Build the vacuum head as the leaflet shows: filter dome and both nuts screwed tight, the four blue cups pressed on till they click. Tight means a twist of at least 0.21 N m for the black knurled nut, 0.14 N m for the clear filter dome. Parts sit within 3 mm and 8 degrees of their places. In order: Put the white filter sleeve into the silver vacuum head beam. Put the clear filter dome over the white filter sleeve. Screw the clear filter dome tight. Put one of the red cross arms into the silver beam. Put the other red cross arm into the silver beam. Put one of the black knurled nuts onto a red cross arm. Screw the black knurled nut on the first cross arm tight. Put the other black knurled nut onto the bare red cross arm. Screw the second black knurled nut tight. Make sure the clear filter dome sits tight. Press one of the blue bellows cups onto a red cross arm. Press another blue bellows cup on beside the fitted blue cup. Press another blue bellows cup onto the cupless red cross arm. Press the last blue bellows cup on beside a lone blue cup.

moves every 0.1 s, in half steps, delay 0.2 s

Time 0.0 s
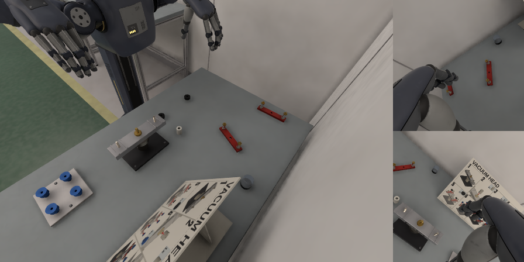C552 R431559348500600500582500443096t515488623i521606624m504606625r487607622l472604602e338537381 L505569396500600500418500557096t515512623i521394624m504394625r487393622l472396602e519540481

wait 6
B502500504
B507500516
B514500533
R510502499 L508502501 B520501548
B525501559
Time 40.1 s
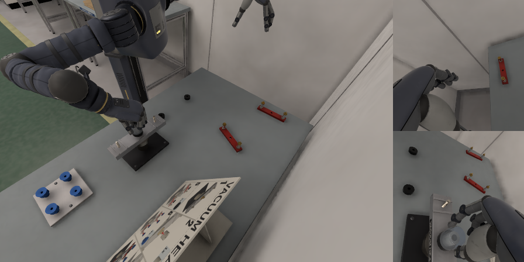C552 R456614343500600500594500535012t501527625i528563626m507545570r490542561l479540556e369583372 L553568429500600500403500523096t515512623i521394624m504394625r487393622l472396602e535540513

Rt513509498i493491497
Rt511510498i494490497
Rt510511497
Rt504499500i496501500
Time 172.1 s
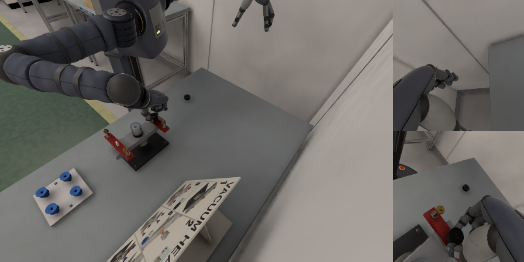C552 R467617357501600500533500594013t515528624i515565625m506545562r490543556l478542550e387568353 L553568429500600500403500523096t515512623i521394624m504394625r487393622l472396602e535540513

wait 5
Rt501509498i502491498m500500501r500500501l500500501
Rt500499500i500501500m500500502
Rt499495500i500505500m500500503r500499502l500499502
Rt495496500i504504500r500499502
R500500502t489500500i511500500m500500502r500499502l501499502
Rt485505500i515495500m500500502r500500502
Rt486508500i513492500r500500502
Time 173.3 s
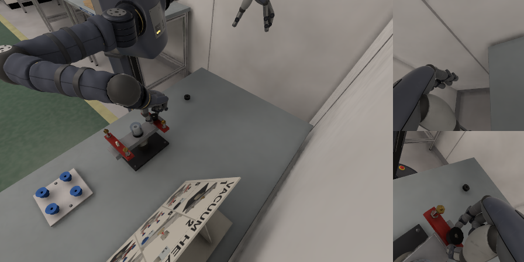C552 R467617357501600500533500594019t512524624i517570626m506545565r490542558l478541552e387568353 L553568429500600500403500523096t515512623i521394624m504394625r487393622l472396602e535540513

Rt494509500i506491499l500500501
Rt503511499i498490498m500500501
Rt509512499i493488497r500500501l500500501
Rt511507500m500499501
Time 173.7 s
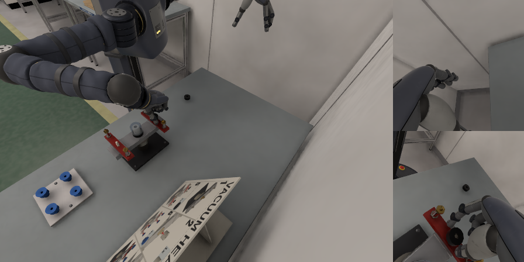C552 R467617357501600500533500594006t498532625i532561625m506545567r490542560l478541554e387568353 L553568429500600500403500523096t515512623i521394624m504394625r487393622l472396602e535540513

Rt510506500i495493498r500500501
Ri495493497m500500501
Rt511507498i494493497
R500500500t511507498i493493497l501500501
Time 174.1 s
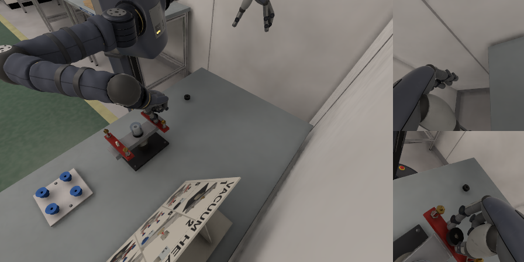C552 R467617357501600500533500594004t501533625i528559625m506545568r490542561l478541555e387568353 L553568429500600500403500523096t515512623i521394624m504394625r487393622l472396602e535540513

R500500500500502500500t512507498i493493497
Rt512509498i493492497
Rt511510497i494491497
Rt511511497
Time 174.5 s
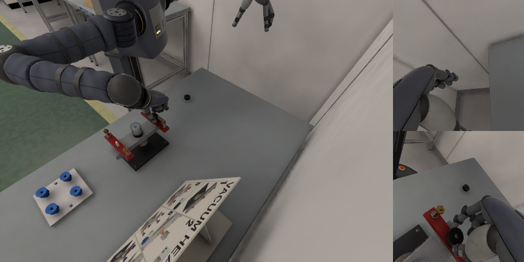C552 R467617357500600500533500594010t507529625i522563626m506545569r490542561l479541555e387568353 L553568429500600500403500523096t515512623i521394624m504394625r487393622l472396602e535540513

Rt505500499i497501500
Rt503498500i499503500
Rt501496500i499505500r500500501
Rt498497500i502504500
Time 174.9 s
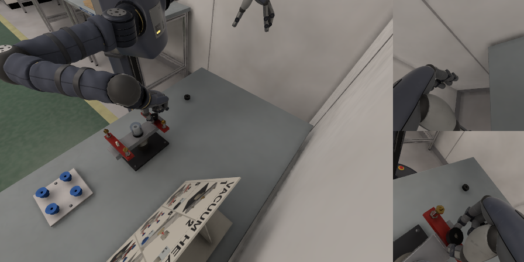C552 R468617357500600500534500594014t514526625i516566626m506545569r490542562l479541556e387568353 L553568429500600500403500523096t515512623i521394624m504394625r487393622l472396602e535540513

Rt492500500i508501500
Rt486504500i513496500
Rt485508499i514492499
Rt491509499i509492499
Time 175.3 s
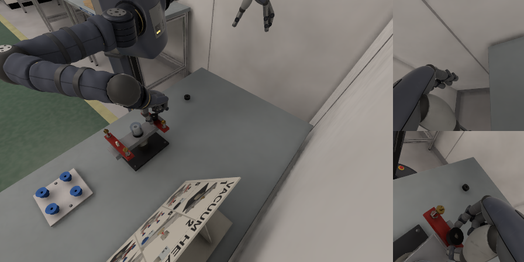C552 R467617357501600500534500594019t512523625i518570626m506545569r490542562l479541556e387568353 L553568429500600500403500523096t515512623i521394624m504394625r487393622l472396602e535540513

Rt500510500i501491499
Rt507511500i495489498
Rt509511499i493489497
Rt510507500i494492498
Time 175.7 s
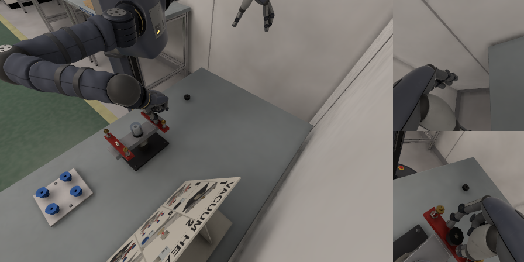C552 R467617357501600500534500594004t499533625i531560625m506545569r490542562l479541556e387568353 L553568429500600500403500523096t515512623i521394624m504394625r487393622l472396602e535540513

Rt510506499
Rt511506499i495493497
Rt512507498i494493496
Rt512507498i493493497
